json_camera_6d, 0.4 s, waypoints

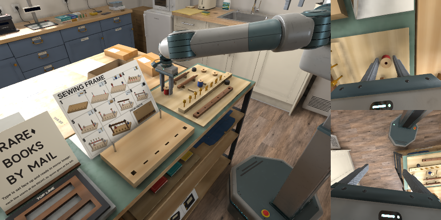R 737 -599 1148, 2 79 62, -85 34 -41, 128. L 8 -115 1193, 2 79 61, -75 -39 53, 51. Base. Camera 679, -2 -79 -62
{"right": {"position": [0.737, -0.599, 1.148], "rotation": [0.526, 0.516, -0.676, -0.850, 0.337, -0.405], "gripper": 0.128}, "left": {"position": [0.008, -0.115, 1.193], "rotation": [-0.658, 0.471, -0.588, -0.753, -0.395, 0.527], "gripper": 0.051}, "base": [0.000, 0.000, 0.000]}

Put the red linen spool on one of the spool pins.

{"right": {"position": [0.737, -0.599, 1.148], "rotation": [0.526, 0.516, -0.676, -0.850, 0.336, -0.405], "gripper": 0.128}, "left": {"position": [0.008, -0.115, 1.192], "rotation": [-0.658, 0.471, -0.587, -0.753, -0.401, 0.522], "gripper": 0.022}, "base": [0.000, 0.000, 0.000]}
